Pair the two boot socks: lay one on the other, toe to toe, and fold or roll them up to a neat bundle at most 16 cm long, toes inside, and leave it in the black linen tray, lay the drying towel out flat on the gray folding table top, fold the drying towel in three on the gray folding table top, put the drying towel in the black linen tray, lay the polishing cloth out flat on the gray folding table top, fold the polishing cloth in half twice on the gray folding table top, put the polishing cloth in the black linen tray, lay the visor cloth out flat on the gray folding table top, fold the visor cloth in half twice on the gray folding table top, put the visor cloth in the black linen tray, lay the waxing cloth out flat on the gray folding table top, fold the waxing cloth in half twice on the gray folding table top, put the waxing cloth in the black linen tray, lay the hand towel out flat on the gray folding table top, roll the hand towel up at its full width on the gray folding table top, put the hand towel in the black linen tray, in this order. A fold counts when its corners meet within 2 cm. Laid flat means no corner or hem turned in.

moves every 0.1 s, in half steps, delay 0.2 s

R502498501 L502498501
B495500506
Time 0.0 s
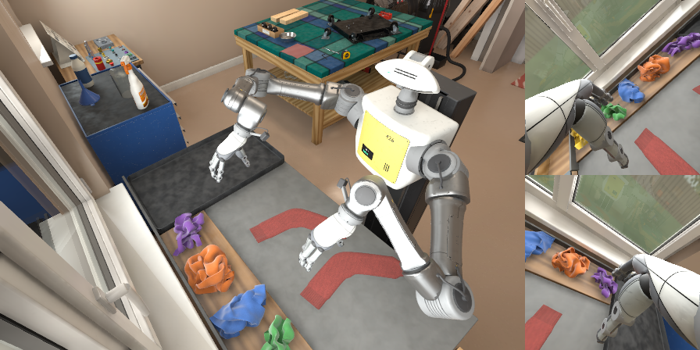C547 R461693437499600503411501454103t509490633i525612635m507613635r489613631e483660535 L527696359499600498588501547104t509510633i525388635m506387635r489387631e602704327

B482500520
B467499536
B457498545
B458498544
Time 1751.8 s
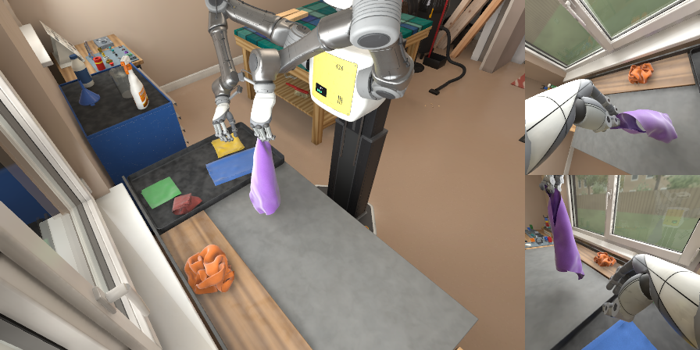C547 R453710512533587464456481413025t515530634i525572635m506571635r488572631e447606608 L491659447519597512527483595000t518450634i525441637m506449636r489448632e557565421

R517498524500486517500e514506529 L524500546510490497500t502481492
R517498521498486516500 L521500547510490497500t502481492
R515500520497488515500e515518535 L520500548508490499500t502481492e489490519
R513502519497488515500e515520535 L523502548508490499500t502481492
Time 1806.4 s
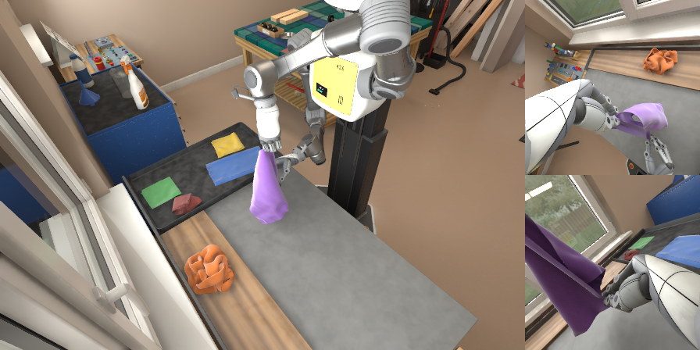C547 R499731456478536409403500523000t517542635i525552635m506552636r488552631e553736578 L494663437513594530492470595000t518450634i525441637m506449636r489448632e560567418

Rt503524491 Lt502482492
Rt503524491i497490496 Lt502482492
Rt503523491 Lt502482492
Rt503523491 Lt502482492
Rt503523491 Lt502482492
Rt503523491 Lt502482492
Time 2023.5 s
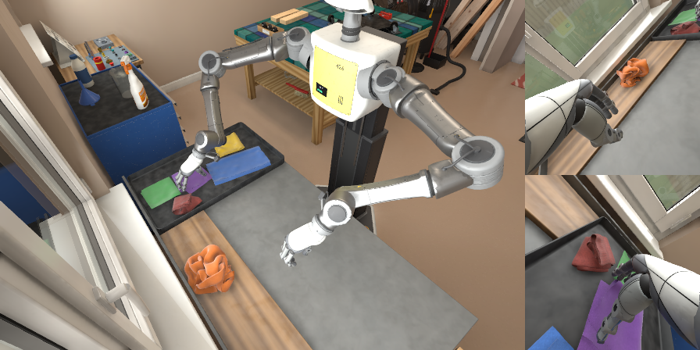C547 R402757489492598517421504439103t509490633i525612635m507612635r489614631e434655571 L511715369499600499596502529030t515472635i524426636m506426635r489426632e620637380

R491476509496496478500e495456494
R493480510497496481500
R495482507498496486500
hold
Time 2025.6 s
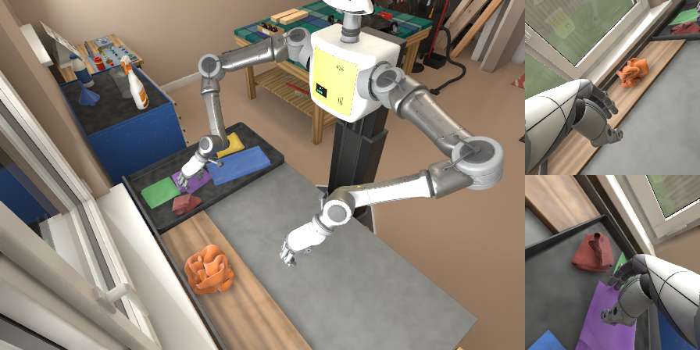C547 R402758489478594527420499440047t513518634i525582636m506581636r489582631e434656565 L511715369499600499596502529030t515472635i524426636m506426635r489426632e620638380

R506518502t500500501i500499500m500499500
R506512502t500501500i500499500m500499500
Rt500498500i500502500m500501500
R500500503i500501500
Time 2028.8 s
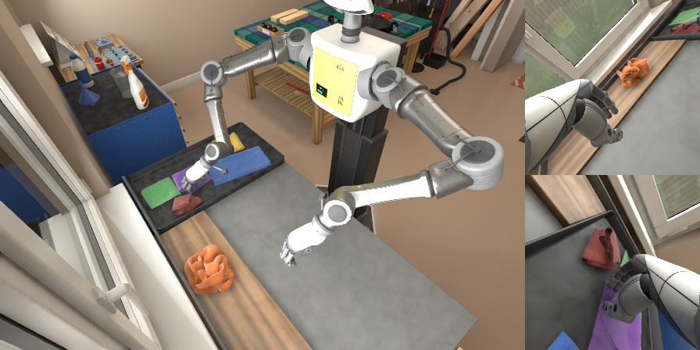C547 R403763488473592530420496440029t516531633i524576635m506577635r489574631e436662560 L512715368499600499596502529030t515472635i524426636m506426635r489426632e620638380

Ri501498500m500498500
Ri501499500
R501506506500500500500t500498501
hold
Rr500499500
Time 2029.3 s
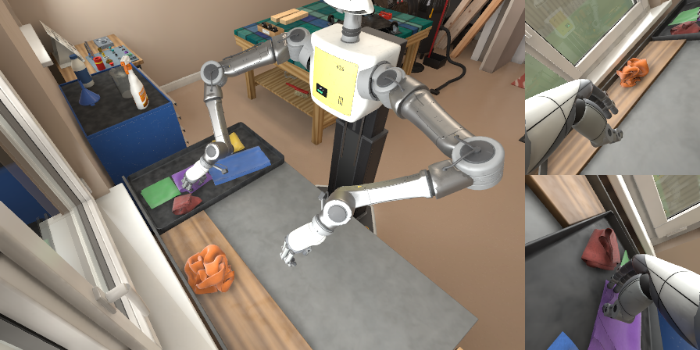C547 R403763488473592530420496441030t515528634i524575635m506575635r489570631e436662560 L512715369499600499596502529030t515472635i524426636m506426635r489426632e620638380

Rt500499500i500499500
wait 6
R494504501
R490506498
R485506497500500500500
R486504495
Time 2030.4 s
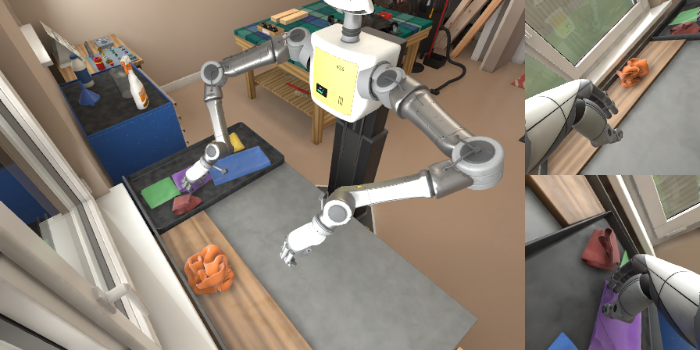C547 R402763488473592530420496440030t515527634i524574635m506575635r489569631e436662560 L512715369498600499596502529030t515472635i524426636m506426635r489426632e620638380

R486504495
R486504495
R485504497
R487504498
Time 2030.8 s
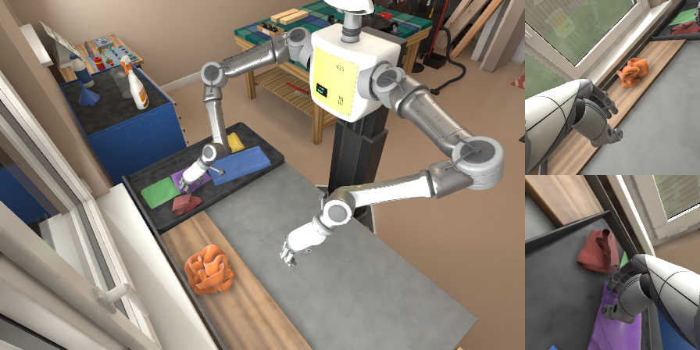C547 R400763486473592530420496440031t515526634i524572635m506575635r489569631e436662559 L512715369499600499596502529030t515472635i524426636m506426635r489426632e620638380

hold
hold
hold
hold
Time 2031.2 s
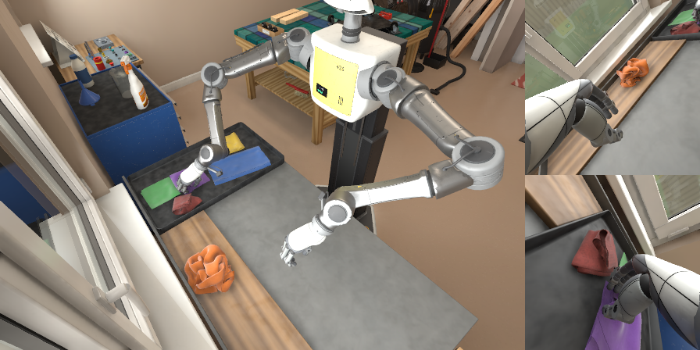C547 R397763485473592530420496441031t515526634i524572635m506575635r489569631e436663558 L512715369498600499596502529030t515472635i524426636m506426635r489426632e620638380

R499506502501500498500
hold
R500504503501500498500
hold
hold
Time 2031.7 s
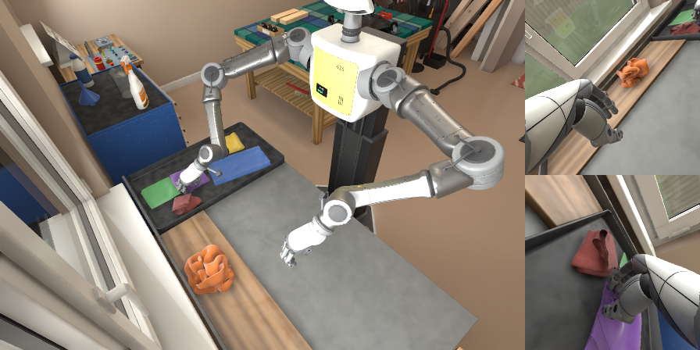C547 R397763485474592530420497440030t515526634i524571635m506575635r489569631e436662557 L512715369498600499596502529030t515472635i524426636m506426635r489426632e620638380

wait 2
R502506504t500499500i501504501m500502501r500502501
R507506507t498487502i501513503m500514502r500515503
R510504510t495471501i501529503m500527502r500533502
R512506511t495466499i501539500m500531500r500538499
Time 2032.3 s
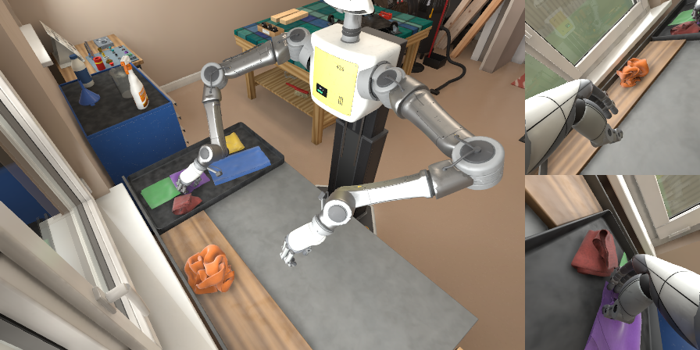C547 R397763485474592530420497440031t515526634i524572635m506576635r489571632e436662557 L512715369498600499596502529030t515472635i524426636m506426635r489426632e620638380

R509508511t496473496i501537496m500523499
R510504510t498488497i501525493m500513498r500514497
R510500510t499494498i501514495m500507499r500505499
R512500511m500503499
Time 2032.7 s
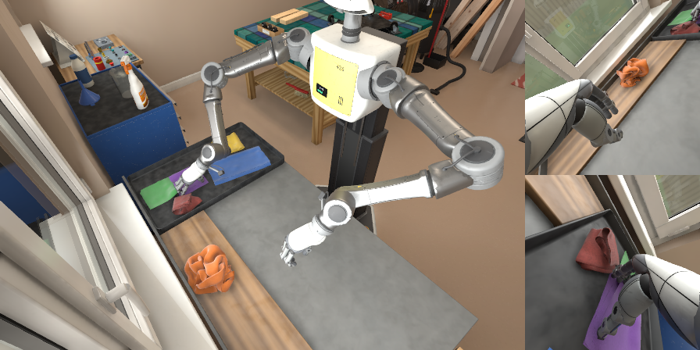C547 R399764487474592530420497440102t509491633i524610635m506609636r489610632e436663559 L511715369499600499596502529030t515472635i524426636m506426635r489426632e620638380

R513500509t500501500i501501500m500501500
R511502508501500498500i500494502
R511504508i500493503
R510504510i500495502
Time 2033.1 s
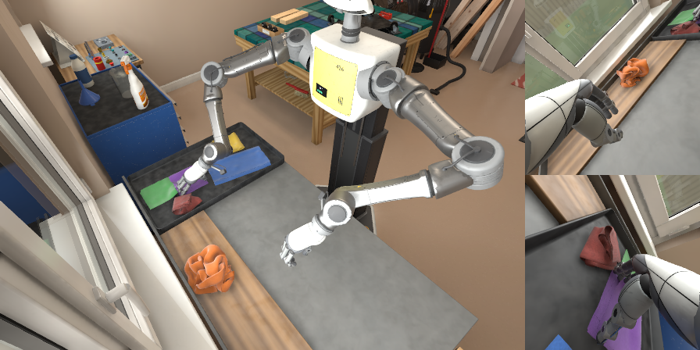C547 R402764488474592531420497440103t509489632i525619632m506613635r489613631e436663560 L512715369499600499596502529030t515472635i524426636m506426635r489426632e620638380

R512506511i500495502
R512506511i500494502
R512504511i501493502
R511506512
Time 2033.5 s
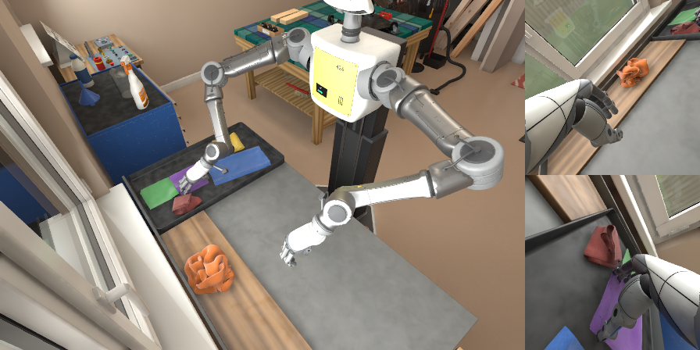C547 R404764489474592531420497440103t509490633i524616633m506613635r489613631e436663562 L512715369499600499596502529030t515472635i524426636m506426635r489426632e620638380

R512506511i502494502
Ri502494502
hold
Ri502493502
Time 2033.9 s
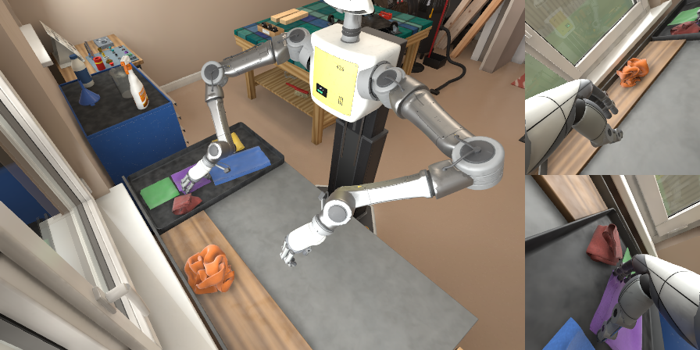C547 R406764491474592530420497440103t509490633i524614634m506613635r489613631e436663563 L512715369499600499596502529030t515472635i524426636m506426635r489426632e620638380

hold
Ri502493503
R501506506t500501500i503493502
hold
Rt500502500i503492502
Ri502492502
R502502504t500502500i502491502
R504498505t500503501i502490503
R501492506t500500501i501490503
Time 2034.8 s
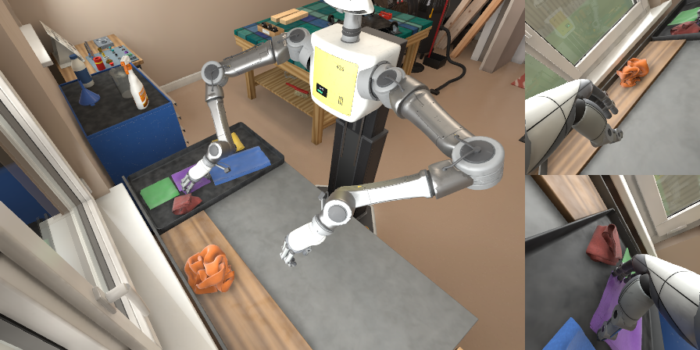C547 R405764491473592530420496441103t509492633i525611635m506613635r489613631e436663563 L512715369499600499596502529030t515472635i524426636m506426635r489426632e620638380

R502484504t500498500i501491502
R502480504t500497500i500493501
R500476503i499504499
R499478502499498494500i499511498
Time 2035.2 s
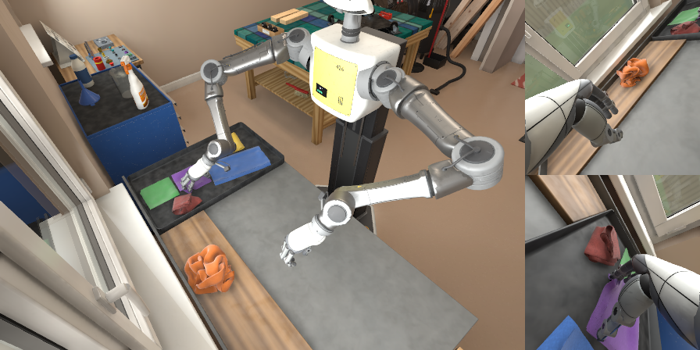C547 R406762491474592531420497440099t509492633i526600638m506613635r489613631e436662564 L511715369499600499596502529030t515472635i524426636m506426635r489426632e620638380

R498478503498496486500i499512498
R493480507497494481500e494466513
R490480510496494478500
R489480512494494477500
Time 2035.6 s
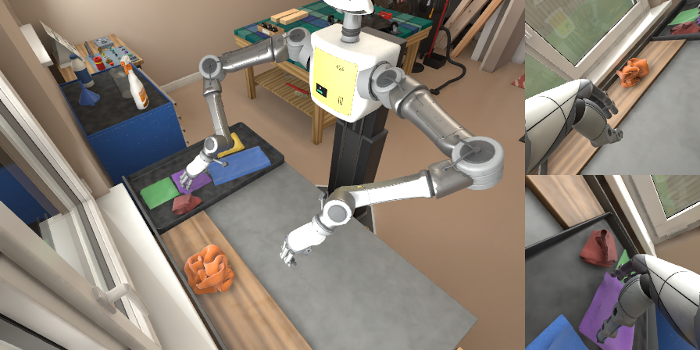C547 R406758491480593530421502439103t509490633i525611635m506613635r489613631e435658566 L511715369499600499596502529030t515472635i524426636m506426635r489426632e620638380

R486480512494494477500
R485482514494494477500
R484482516494494477500
R484486516494494481500
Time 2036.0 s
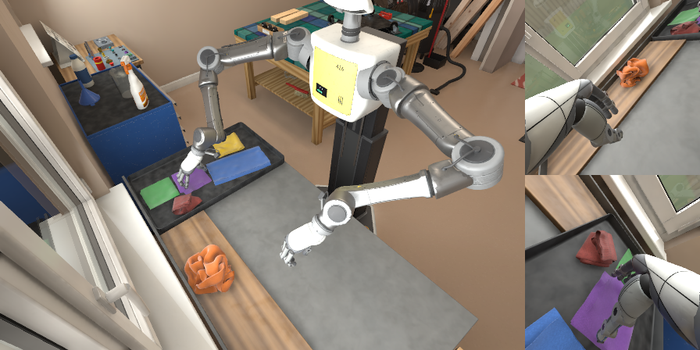C547 R404754493495596526425513435103t509490633i525611635m506613635r489613631e433650570 L511715369499600499596502529030t515472635i524426636m506426635r489426632e620638380

R486488512495496487500
R494494508497498490500
R499496504
hold
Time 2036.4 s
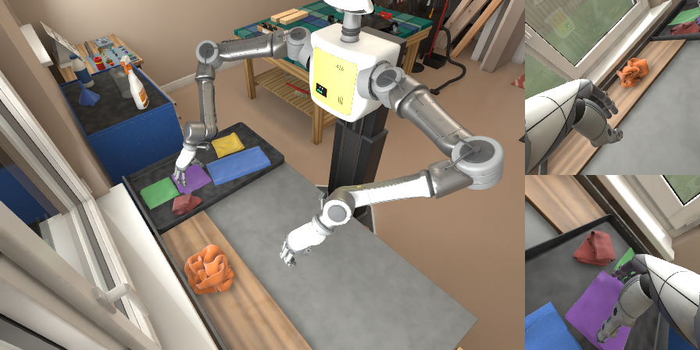C547 R401752495506597523430520432103t509490633i525611635m506613635r489613631e433645573 L511715369499600499596502529030t515472635i524426636m506426635r489426632e620638380

hold
R501500498501502506500t500503501m500499500r500499500
R500500493500504510500t501506501i500498500m500495500r500496500
R502504487502506514500t501509501i500494500m500492500r500492500
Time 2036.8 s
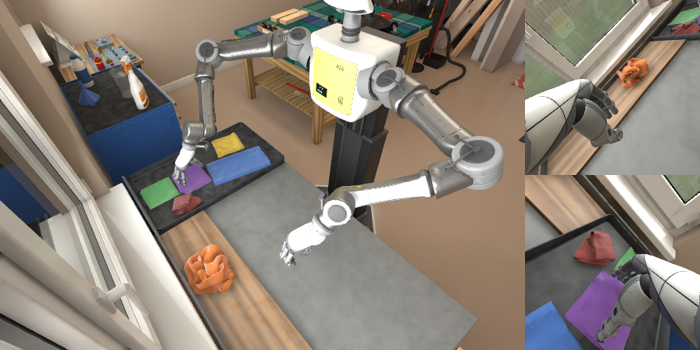C547 R401751495507597523430521432103t509490633i525611635m506613635r489613631e433644573 L511715369499600499596502529030t515472635i524426636m506426635r489426632e620638380

R503506482502510518500t502511500i500492500m500490500r500490500
R504508481502510521500t502509500i500494499m500489500r500489500
R503512485502510521500t501507500i500494499m500490500r500495500e503528471
R508514489503510519500t500502500i500497500m500495500r500495500
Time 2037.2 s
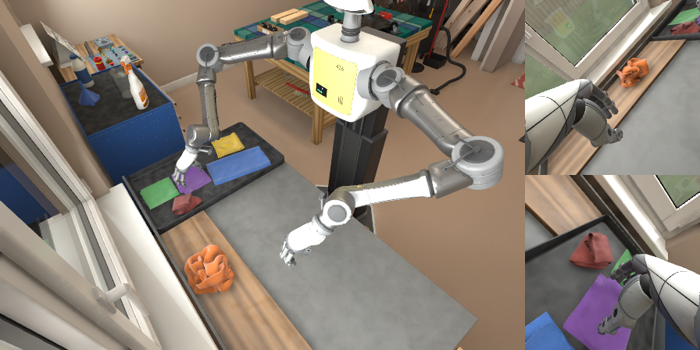C547 R401752492497597524424513436085t511501634i525602636m506604635r489604631e433648571 L511715369499600499596502529030t515472635i524426636m506426635r489426632e620638380

R510514490505508518500t500502500i500496500m500497500r500496500
R511516491504506515500t500502500i500499500m500499500
R510518492505506513500t500512500i500494500m500496500
R511520495505506513500t500501500i500499500m500499500
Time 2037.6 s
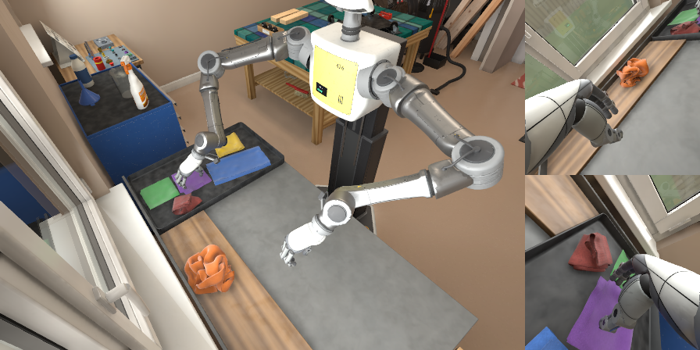C547 R401756489486595527419505441075t511506634i525597636m506596635r489597631e434653566 L511715369499600499596502529030t515472635i524426636m506426635r489426632e620637380

R511520495505504513500t500504500i500497500m500498500
R508516499505504511500t499494500i500501500m500501500
R508512499503502507500
hold
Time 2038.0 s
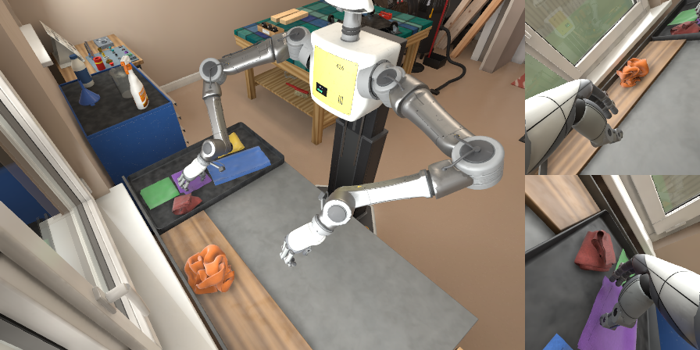C547 R403760488478593531417499445067t512511634i525594636m506594635r489596631e435659561 L511715369499600499596502529030t515472635i524426636m506426635r489426632e620637380

hold
hold
R500504503
R500508503
R500510503
